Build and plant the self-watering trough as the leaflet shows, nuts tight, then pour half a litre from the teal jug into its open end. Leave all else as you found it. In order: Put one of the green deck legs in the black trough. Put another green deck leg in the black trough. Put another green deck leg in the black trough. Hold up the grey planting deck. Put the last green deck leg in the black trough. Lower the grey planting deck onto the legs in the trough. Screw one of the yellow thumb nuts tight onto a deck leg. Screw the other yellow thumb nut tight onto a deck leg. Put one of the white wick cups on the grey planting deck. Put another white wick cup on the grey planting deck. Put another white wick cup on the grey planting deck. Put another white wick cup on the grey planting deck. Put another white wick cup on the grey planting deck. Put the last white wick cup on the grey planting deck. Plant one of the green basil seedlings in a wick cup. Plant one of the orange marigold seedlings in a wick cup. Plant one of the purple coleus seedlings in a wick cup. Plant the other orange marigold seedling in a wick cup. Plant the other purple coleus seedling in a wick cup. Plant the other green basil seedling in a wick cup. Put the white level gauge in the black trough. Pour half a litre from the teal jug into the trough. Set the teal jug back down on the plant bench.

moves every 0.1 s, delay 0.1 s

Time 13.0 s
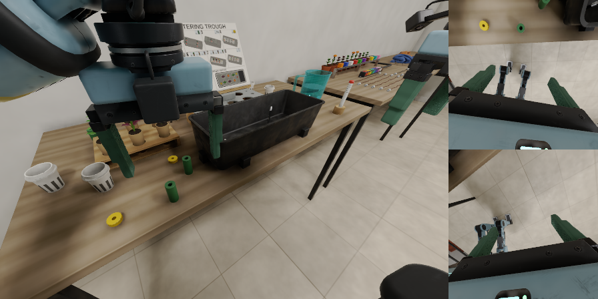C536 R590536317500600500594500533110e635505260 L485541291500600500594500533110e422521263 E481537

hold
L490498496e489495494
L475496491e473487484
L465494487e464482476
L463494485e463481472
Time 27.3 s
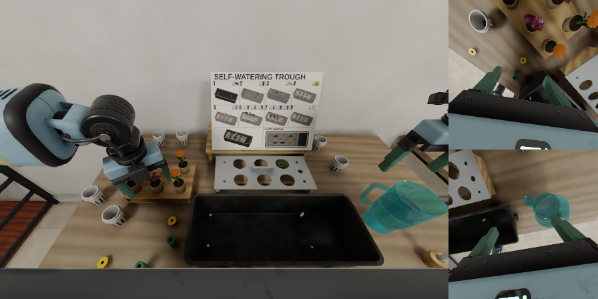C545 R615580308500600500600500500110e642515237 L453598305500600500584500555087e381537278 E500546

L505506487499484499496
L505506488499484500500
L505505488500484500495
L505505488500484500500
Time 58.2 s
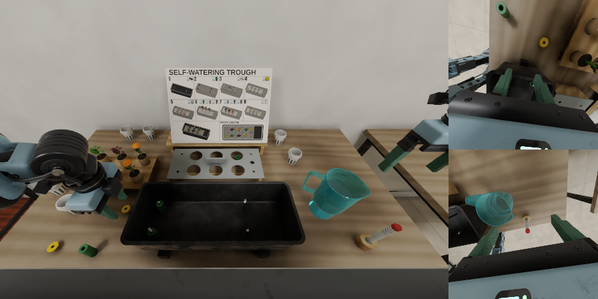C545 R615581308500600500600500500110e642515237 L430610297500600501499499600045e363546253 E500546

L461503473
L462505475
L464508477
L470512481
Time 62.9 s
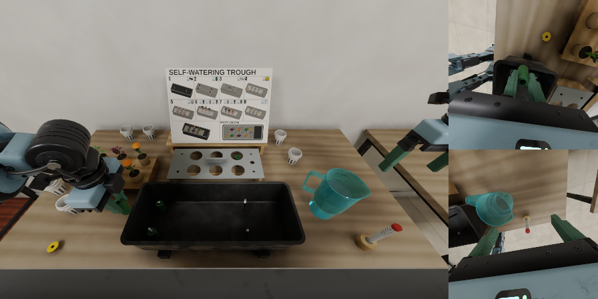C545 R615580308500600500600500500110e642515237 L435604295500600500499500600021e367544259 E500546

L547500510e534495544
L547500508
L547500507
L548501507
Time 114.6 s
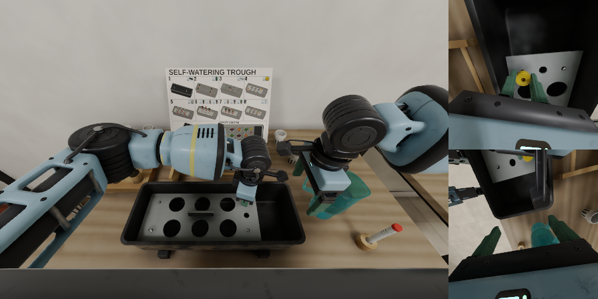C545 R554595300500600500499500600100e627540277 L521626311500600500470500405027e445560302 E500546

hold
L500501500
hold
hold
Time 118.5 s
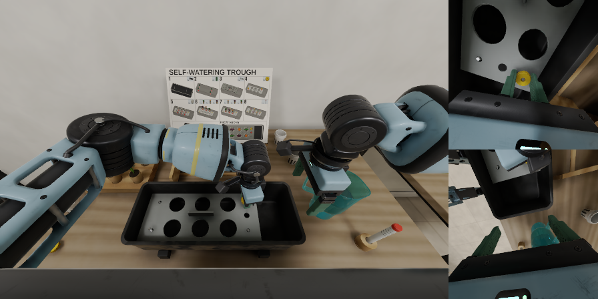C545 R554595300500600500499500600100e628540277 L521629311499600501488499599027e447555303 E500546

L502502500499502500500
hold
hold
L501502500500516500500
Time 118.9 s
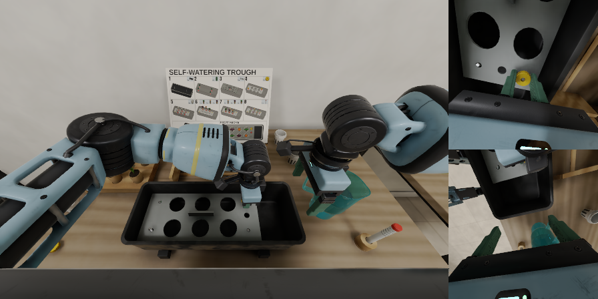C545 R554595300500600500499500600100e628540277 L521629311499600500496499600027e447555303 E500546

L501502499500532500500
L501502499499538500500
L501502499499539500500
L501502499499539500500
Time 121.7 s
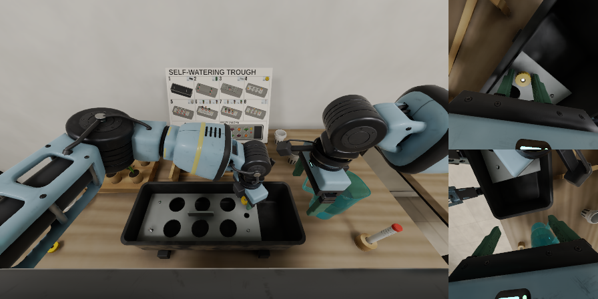C545 R554595300500600500499500600100e627540277 L521630311500600500552500415036e448552303 E500546

L499500500500446500500e499499500
L499500500501445500500
L499500500501445500500
L500501499500446500500
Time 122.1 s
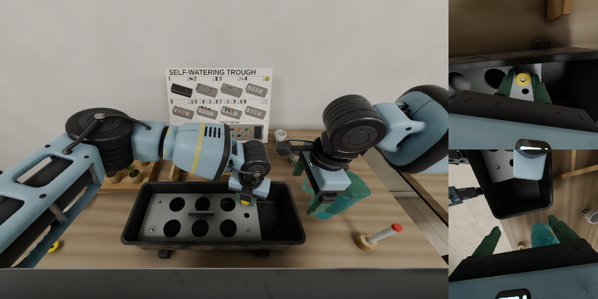C545 R554595300500600500499500600100e627540277 L521630311500600501598501479036e447552303 E500546

L500500500500446500500
L500500500500445500500
L500500500500446499500
L500500500500446499500
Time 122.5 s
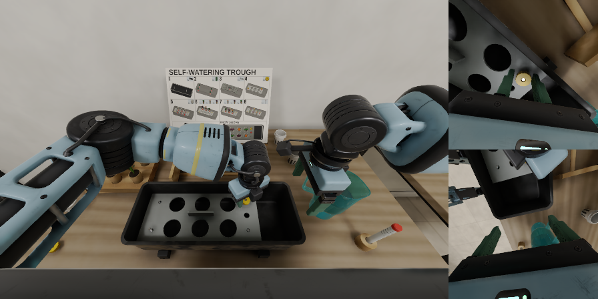C545 R554595300500600500499500600100e627540277 L521630311499600500583500556036e447554303 E500546

L500500500500446500500e500500500
L500501500500446500500
L500501500500445500500
L500501500500445500500
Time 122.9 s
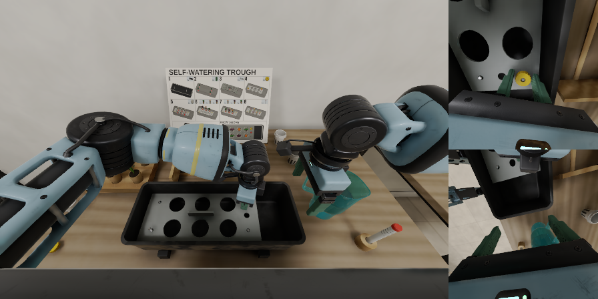C545 R554595300500600500499500600100e627540277 L521630311500600500518500598036e447554303 E500546

L500500500500446500500
L500500500500446500500
L500500500500446500500
L500500500500445500500
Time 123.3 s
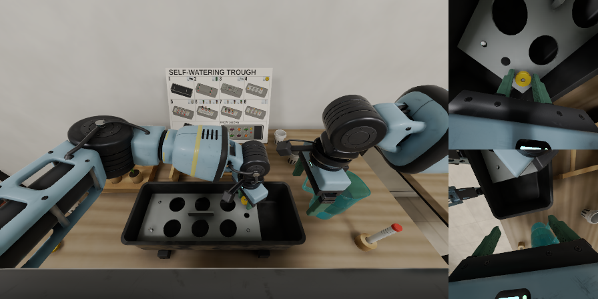C545 R554595300500600500499500600100e627540277 L521630311500600500449500586036e446556303 E500546

L500500500500445500500
L500500500500446501500e501500500
L500500500500446501500
L501500500501446500500
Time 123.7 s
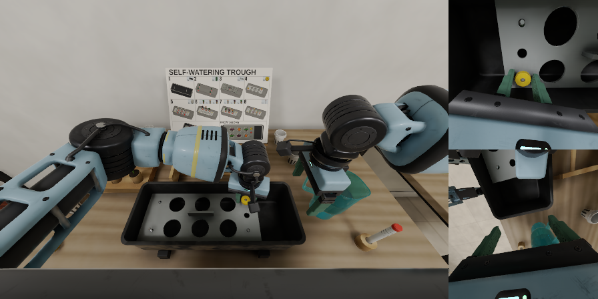C545 R554595300500600500499500600100e627540277 L521630311500600500401500513036e446558302 E500546

L500500500501446500500
L500500500500445500500
L500500500500445500500
L500500500500446500500
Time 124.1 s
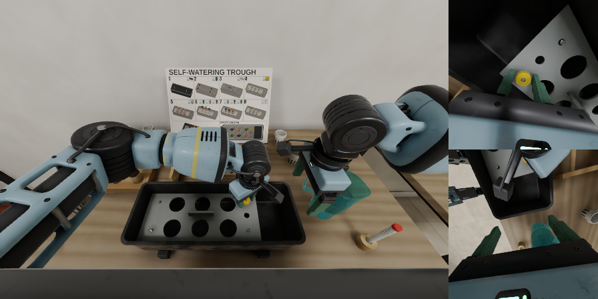C545 R554595300500600500499500600100e627540277 L521630311500600500422500437036e446559302 E500546

L500500500500450500500
L500500500500468500500
L500501500500488500500
hold
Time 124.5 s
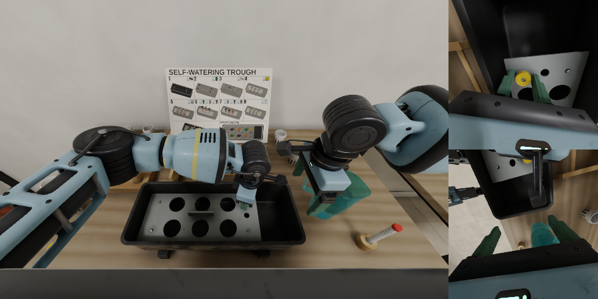C545 R554595300500600500499500600100e627540277 L521630311500600500470500405036e445561302 E500546

L500500500500500500464
hold
hold
hold
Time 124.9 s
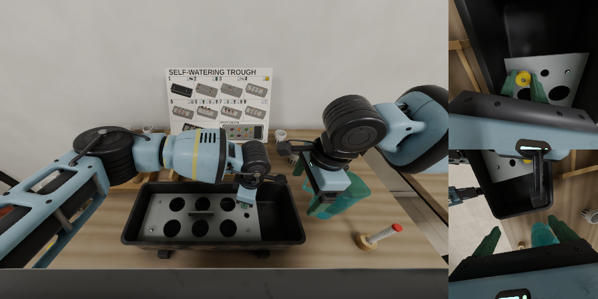C545 R554595300500600500499500600100e627540277 L521630311500600500470500405028e445562302 E500546

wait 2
L500500500500521500500
L500500500500542500500
L500500500500551500500
L500500500500551500500e502492501
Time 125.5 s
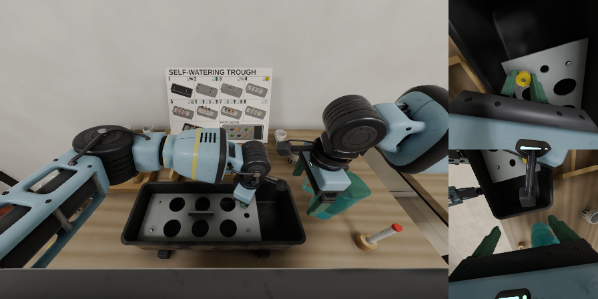C545 R554595300500600500499500600100e627540277 L521630311500600500443500418028e446561302 E500546

L500500500500551500500
L500500500500550500500
L500500500500550500500
L500500500500551500500
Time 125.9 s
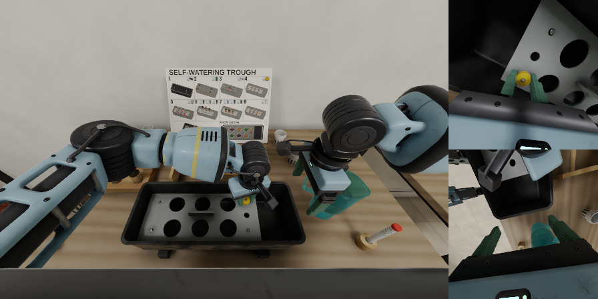C545 R554595300500600500499500600100e627540277 L521630311500600500402500479028e446558302 E500546

L500500500500551500500
L500500500500551500500
L500500500500551500500
L500500499500551501500
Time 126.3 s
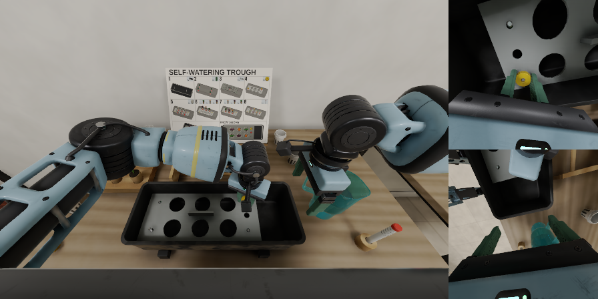C545 R554595300500600500499500600100e627540277 L521630311500600500414500551028e446557303 E500546

L500500500500551501500
L500500500500551500500
L500500500500551500500
L500500500500550501500
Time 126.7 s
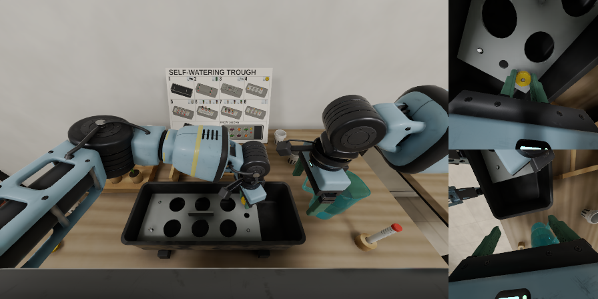C545 R554595300500600500499500600100e627540277 L521630311500600500473500596028e446556303 E500546

L501500500500551500500
L501500500500551500500e502494500
L501500500500551500500
L501500500500551500500
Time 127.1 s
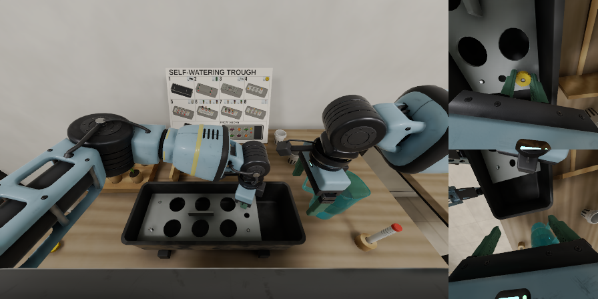C545 R554595300500600500499500600100e627540277 L521630311500600500546500589028e447555303 E500546

L500500500500551500500
L500500500500551500500
L500500500500550500500
L500500500500550500500
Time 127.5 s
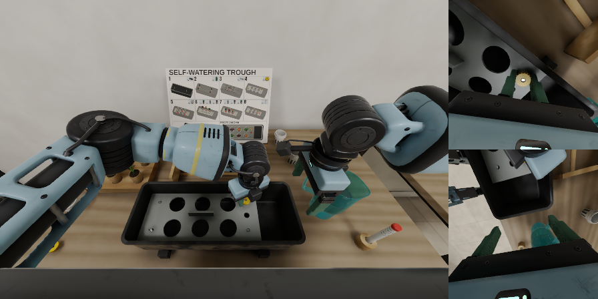C545 R554595300500600500499500600100e627540277 L521630311500600500594500533028e447554303 E500546

L500500500500551500500
L500500500500551500500
L500500500500551501500
L500500500500551500500
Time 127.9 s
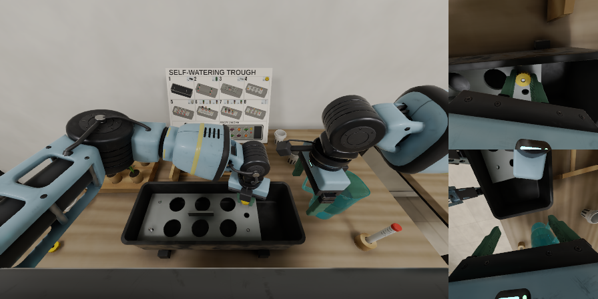C545 R554595300500600500499500600100e627540277 L521630311500600500592500460028e447553303 E500546

L500500500500551500500
L500500500500548500500
L500500500500530500500
hold
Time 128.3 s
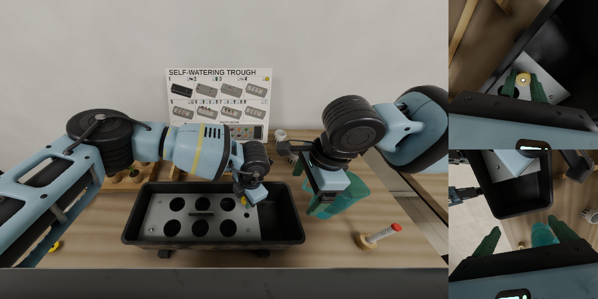C545 R554595300500600500499500600100e627540277 L521630311500600500541500409028e447553303 E500546

L500500500500502500500
hold
hold
L500499500500500500514
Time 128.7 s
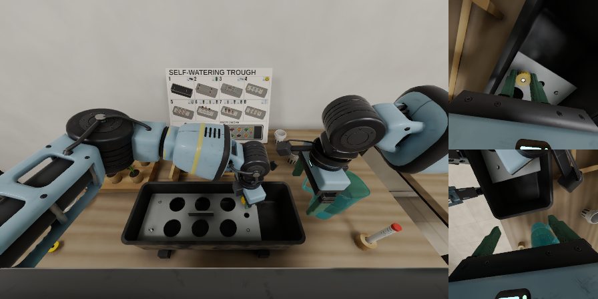C545 R554595300500600500499500600100e627540277 L521630311500600500532500405028e447553303 E500546

L500499500500496500508
L500499500500477500500e501496500
L500500500500457500500
L500500500500448500500
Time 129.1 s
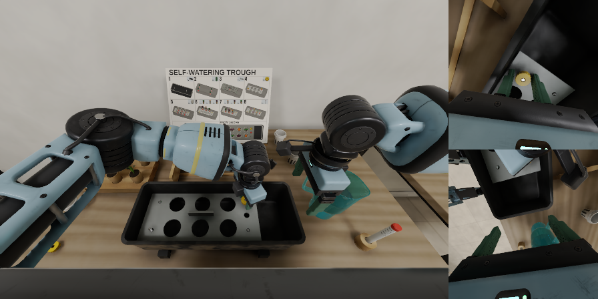C545 R554595300500600500499500600100e627540277 L521630311500600500545500411036e447552303 E500546

L500500500500446500500
L500500500500445500500
L500500500500445500500
L500500500500446500500
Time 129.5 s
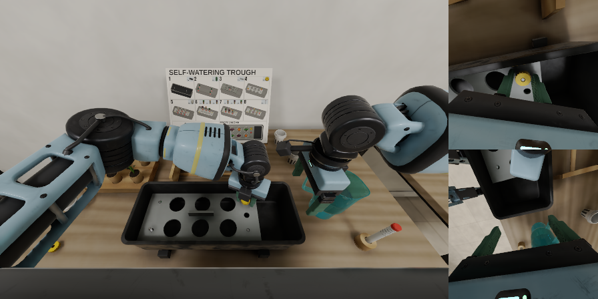C545 R554595300500600500499500600100e627540277 L521630311500600500595500469036e447553303 E500546

L500500500500446500500
L500500500500446500500
L500500500500445500500
L500500499500445500500e500500500
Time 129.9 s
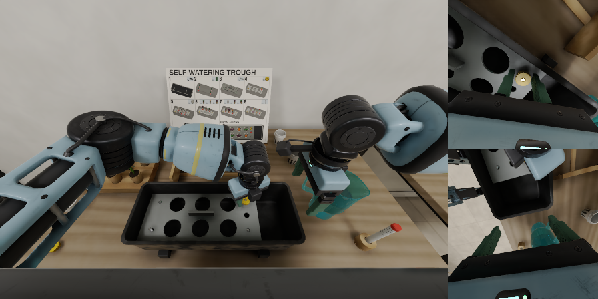C545 R554595300500600500499500600100e627540277 L521630311500600500588500547036e447554303 E500546

L500500499500446500500
L500500500501446500500
L500500500500446500500
L500500501500446500500
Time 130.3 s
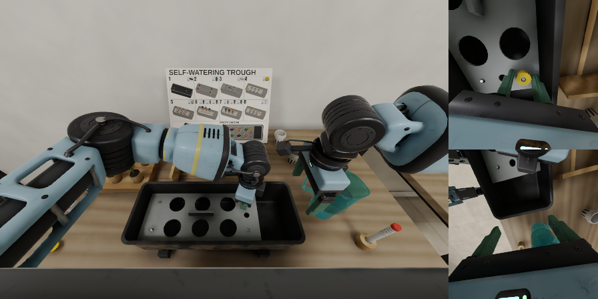C545 R554595300500600500499500600100e627540277 L521630311500600500527500596036e447555303 E500546

L500500501500445500500
L500500500500445500500
L500500500500446500500
L500500500500446500500e500500500
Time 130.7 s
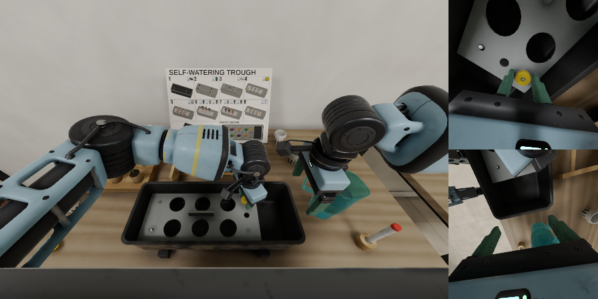C545 R554595300500600500499500600100e627540277 L521630311500600500449500586036e446556303 E500546

L500500500501445500500
L500500500501446500500
L500501500500446500500
L500500500500445500500
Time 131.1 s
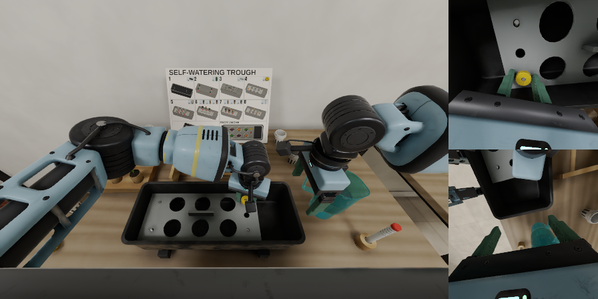C545 R554595300500600500499500600100e627540277 L521630311500600501403500523036e446557303 E500546

L500500500500445500500
L500500500500446500500
L499500500500446500500
L499500500500445500500e499502500
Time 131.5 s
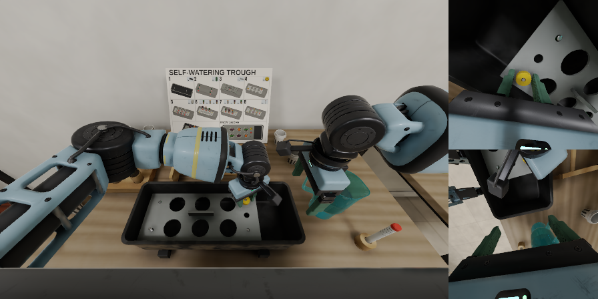C545 R554595300500600500499500600100e627540277 L521630311500600500416500446036e446560302 E500546

L500500500500449500500
L501499500500468500500
hold
hold
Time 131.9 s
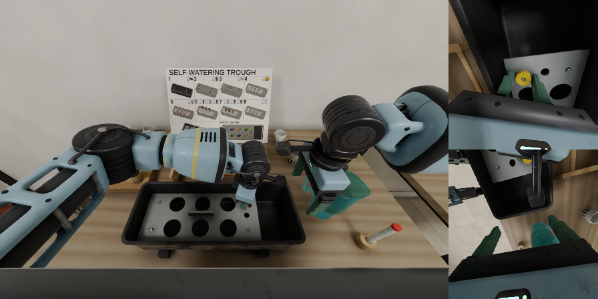C545 R554595300500600500499500600100e627540277 L521630311500600500469500405036e446560302 E500546

L500501500500500500464
hold
hold
L500500500
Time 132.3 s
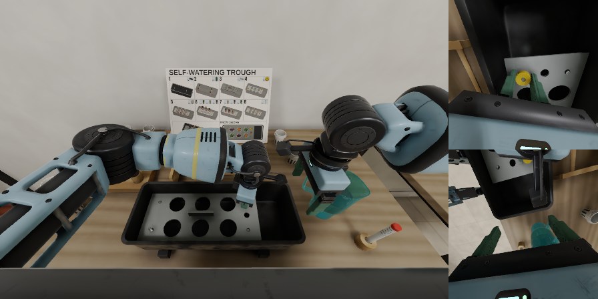C545 R554595300500600500499500600100e627540277 L521630311500600500470500405028e446561302 E500546

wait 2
L500500500500521500500
L500500500500542500500
L500500500500550500500
L500500500500551500500
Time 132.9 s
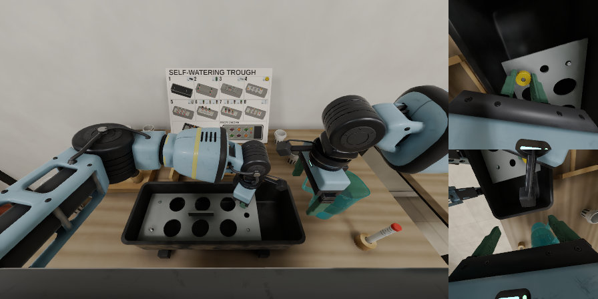C545 R554595300500600500499500600100e627540277 L521630311500600500443500418028e446560302 E500546

L500500500500551500500
L500500500500551500500
L500500500500551500500
L500501500500551500500
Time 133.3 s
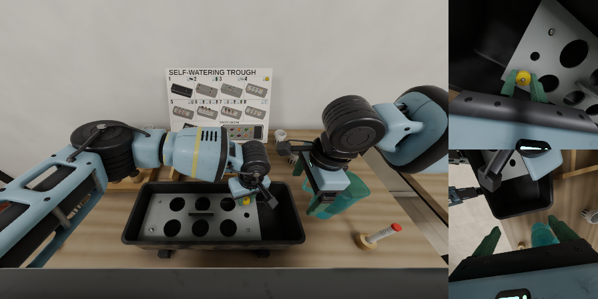C545 R554595300500600500499500600100e627540277 L521630311500600500402500479028e446558302 E500546

L500501500500551500500
L500500500500551500500
L500500500500550501500
L500500500500551501500
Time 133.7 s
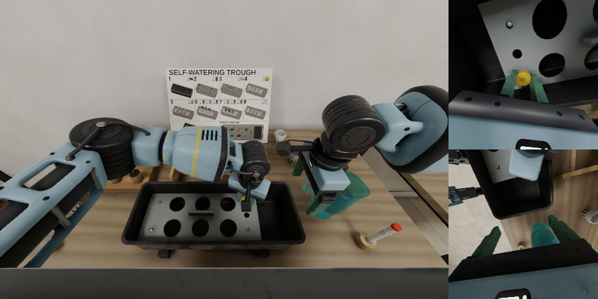C545 R554595300500600500499500600100e627540277 L521630311500600500410500543028e446557303 E500546

L500500500500551500500e502494501
L500501500500551500500
L500501500500551500500
L500501500500551500500
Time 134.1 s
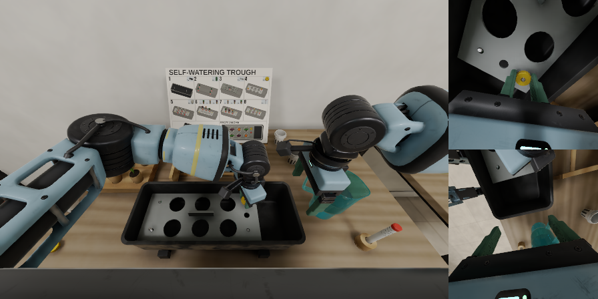C545 R554595300500600500499500600100e627540277 L521630311500600500473500596028e446555303 E500546

L500500500500551500500
L500500500500550500500
L500500500500550500500
L500500500500551500500
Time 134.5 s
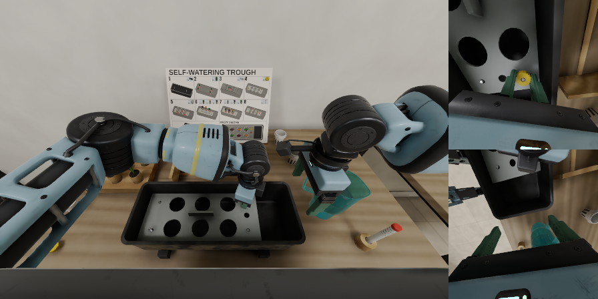C545 R554595300500600500499500600100e627540277 L521630311500600500537500593028e447554303 E500546

L500500500500551500500
L500500500500551500500
L500500500500551500500
L500500500500551500500
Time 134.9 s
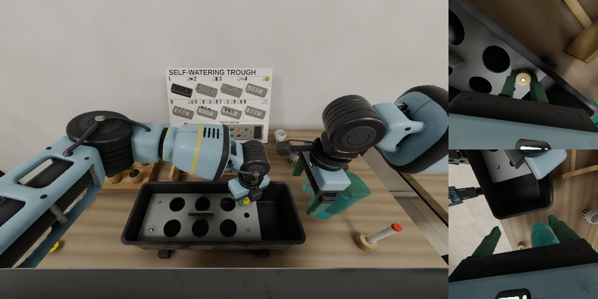C545 R554595300500600500499500600100e627540277 L521630311500600500594500533028e447554303 E500546

L500500500500551500500
L500500500500551500500e502495500
L500501500500551500500
L500501499500550500500
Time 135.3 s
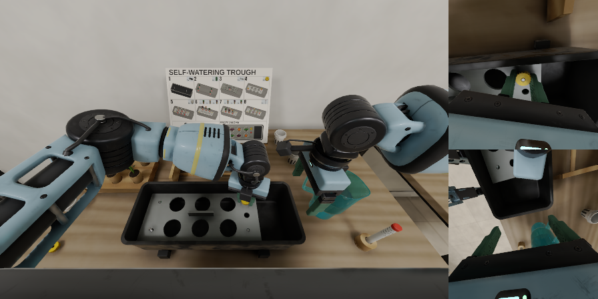C545 R554595300500600500499500600100e627540277 L521630311500600500592500460028e447553303 E500546

L500501499500550500500
L500501499500548500500
L500501499500530500500
L500500499500511500500
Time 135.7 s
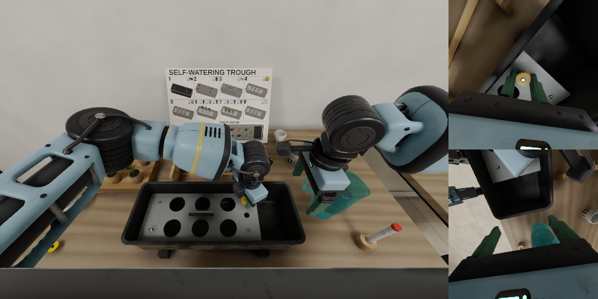C545 R554595300500600500499500600100e627540277 L521630311500600500541500409028e448552303 E500546

hold
hold
L500500499500500500514
L500500500500496500508
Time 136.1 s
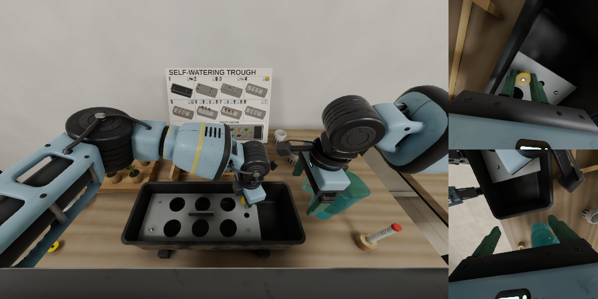C545 R554595300500600500499500600100e627540277 L521630311500600500532500405028e448552303 E500546

L500499500500477500500
L500499500500457500500
L500500500500448500500
L500500500500446500500
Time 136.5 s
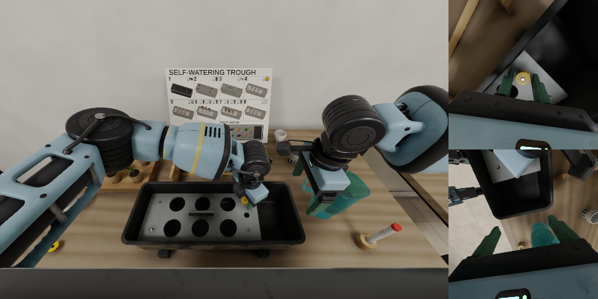C545 R554595300500600500499500600100e627540277 L521630311500600500560500420036e447553303 E500546

L500500501500445500500e501499500
L500500500500445500500
L500500500500446500500
L500501500500446500500
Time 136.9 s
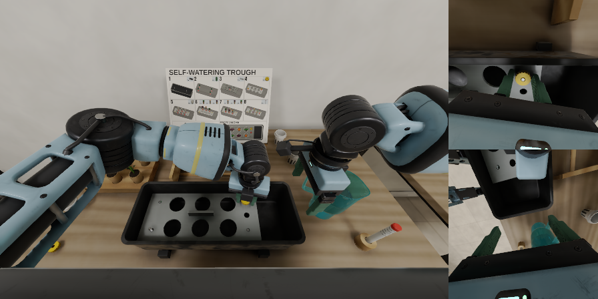C545 R554595300500600500499500600100e627540277 L521630311500600500599500488036e447553303 E500546

L500501500500445500500
L500500500500446500500
L500500499500446500500
L500500499500445500500
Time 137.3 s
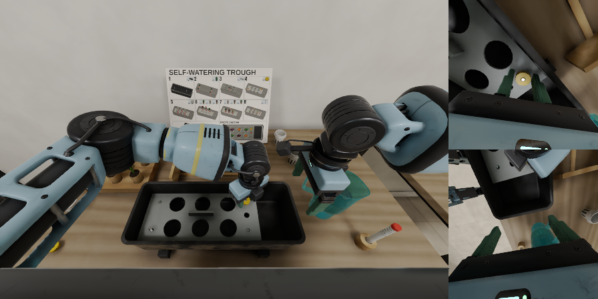C545 R554595300500600500499500600100e627540277 L521630311500600500577500563036e447554303 E500546

L500500500500445500500
L500500501501446500500e500499500
L499500500501446500500
L500500500500446500500
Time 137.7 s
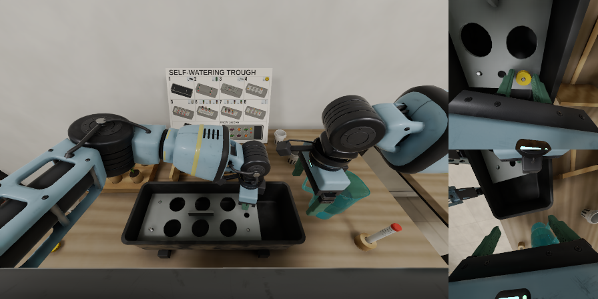C545 R554595300500600500499500600100e627540277 L521630311500600500507500600036e447555303 E500546

L500500500500445500500
L500500500500446500500
L500500499500446500500
L500500500500446500500
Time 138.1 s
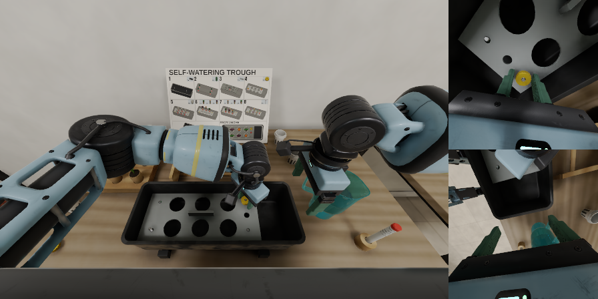C545 R554595300500600500499500600100e627540277 L521630311500600500433500574036e446556303 E500546

L500500501500446500500
L500500501500445500500e500501500
L500500500500445500500
L500499500500446500500
